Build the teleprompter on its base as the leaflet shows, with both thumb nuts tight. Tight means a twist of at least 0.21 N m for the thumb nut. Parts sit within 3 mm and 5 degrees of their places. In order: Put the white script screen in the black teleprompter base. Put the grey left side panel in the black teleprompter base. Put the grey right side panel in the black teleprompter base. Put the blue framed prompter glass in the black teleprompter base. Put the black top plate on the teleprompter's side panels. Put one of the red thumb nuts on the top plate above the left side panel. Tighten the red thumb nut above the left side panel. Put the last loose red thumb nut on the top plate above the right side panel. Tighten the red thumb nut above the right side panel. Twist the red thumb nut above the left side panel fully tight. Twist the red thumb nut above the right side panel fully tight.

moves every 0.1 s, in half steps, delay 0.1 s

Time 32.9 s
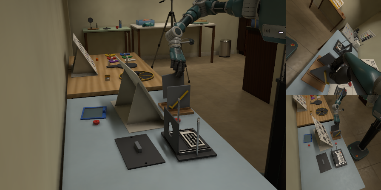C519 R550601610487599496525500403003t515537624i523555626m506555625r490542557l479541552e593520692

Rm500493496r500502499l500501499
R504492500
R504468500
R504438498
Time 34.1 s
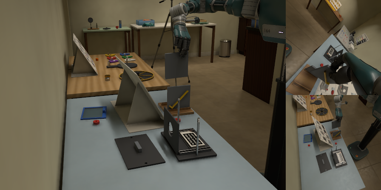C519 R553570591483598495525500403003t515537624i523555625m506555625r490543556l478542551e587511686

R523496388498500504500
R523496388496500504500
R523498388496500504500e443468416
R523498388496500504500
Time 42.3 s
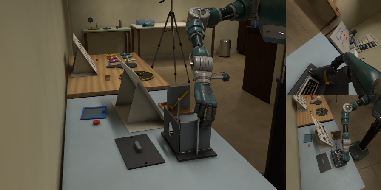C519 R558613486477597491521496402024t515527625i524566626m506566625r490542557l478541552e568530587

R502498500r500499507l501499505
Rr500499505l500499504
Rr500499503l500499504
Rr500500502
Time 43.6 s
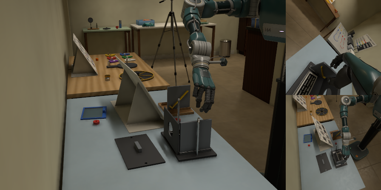C519 R557599500479597491521496402036t515522624i524572626m506572625r490540566l478539560e562516602

R499498618504498496500
R499500618e490482603
R501500618504498496500
R503500618
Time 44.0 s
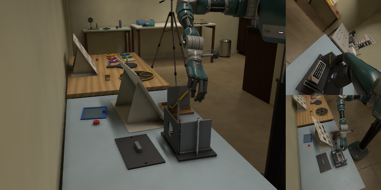C519 R557599525481598492522497403036t515522624i524572626m506572625r490540566l478539560e559512624

R501500618504498496500
R499502618506498496500e517498609
R499500618e524498606
R501500618504498496500e532504608
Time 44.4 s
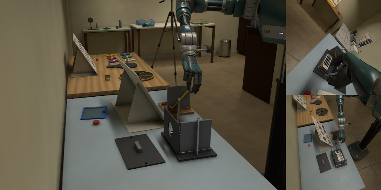C519 R556598549483598494523498403036t515522624i524572626m506572625r490540566l478539560e562512647

R501502618504498496500
R499500616504498496500
R499500616
R501502610504500496500e559516592
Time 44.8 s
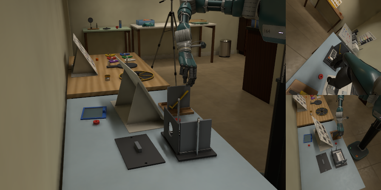C519 R555598573486599495524499403036t515522624i524572626m506572625r490540566l478539560e572515669

R501510592e549512566
R501516568504498498500
R501514538
R501506514
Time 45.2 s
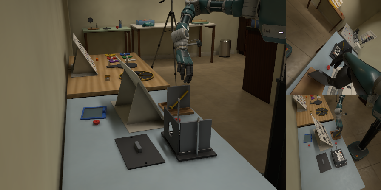C519 R555601588487599497525500403036t515522624i524572626m506572625r490540566l478539560e580517680

hold
hold
hold
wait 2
R502516498
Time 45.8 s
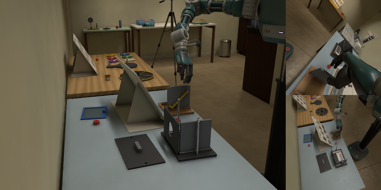C519 R555601589488599497525500403036t515522624i524572626m506572625r490540566l478539560e580517680

R500534498500502502500
R500542500
R502540500
R504530500
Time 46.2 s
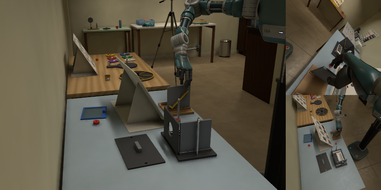C519 R555609589487599497524500403036t515522624i524572626m506572625r490540566l478539560e579520678

R504520498
R502508498
hold
hold
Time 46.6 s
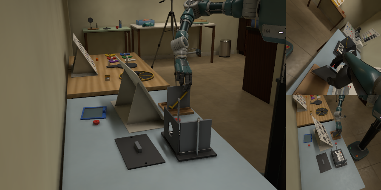C519 R555611588487599497524500403036t515522624i524572626m506572625r490540566l478539560e578521678

R504500500
Rt500503500i499496500m500497500
Rt500505500i499494500m500495500
Rt500505500i500494500m500495500
Rt500505500i500494500m500495500
Rt500505500i500494500m500495500
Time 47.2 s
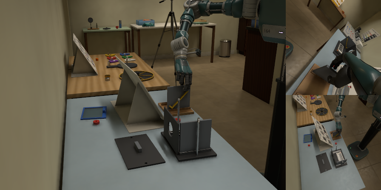C519 R555612589487599497524500403025t515526624i524566626m506567625r490540566l478539560e578521678

Rt500504500i500494500m500495500
Rt500504500i500494500m500495500
Rt500505500i500494500m500495500
Rt500505500i500494500m500495500
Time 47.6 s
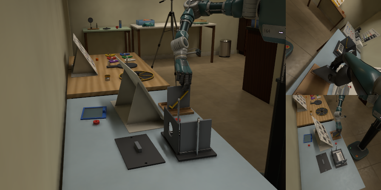C519 R555612589487599497524500403013t515532625i524558626m506561625r490540566l478539560e578521678

Rt500505500i500493500m500495500
Rt500501500i500497500m500495500
Ri499499499m500495500
Rt500505499i499494498m500499499
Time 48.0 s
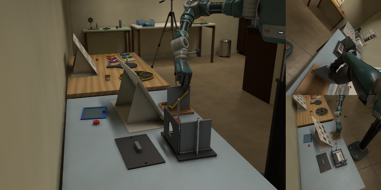C519 R555611589487599497524500403006t515533625i524553627m506555626r490540566l478539560e578521678

Rt501514496i499494498m500498498r500500498l501501499
Rt502520494i499492498m500495497r500500497l501500497
Rt502521492i498492497r500500497l501500497
Rt502520493i497491496r500500497
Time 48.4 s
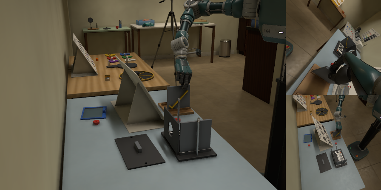C519 R555611589487599497524500403003t515535625i525553626m507553625r490540564l479539558e578521678

Rt501518494i497489496m499494497r500500497l501500497
Rr500500497
R504498498
Rr500501497l500500498
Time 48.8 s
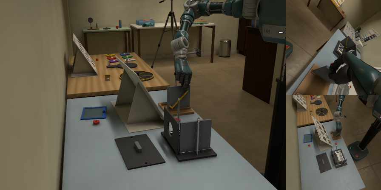C519 R555611589487599497524500403003t515535625i525553626m506553625r490540560l480539554e578521678

hold
R504498498
Rr499501498l500501499
hold
R504494498
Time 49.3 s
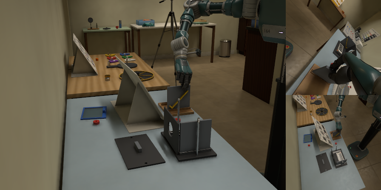C519 R555611588487599497524500403003t515535625i525553626m506553625r490541557l479540552e578521678

R504486498t502518494r500501499l500501499
R502476500
R502466500
R504458500e509486513
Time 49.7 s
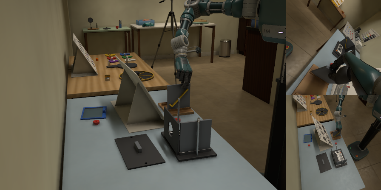C519 R555608589487599497524500403003t515535625i525552626m506554625r490542556l478541551e579520679

R504454498e511484509
R504464498e509488509
R504482498e504498506
Re502500502
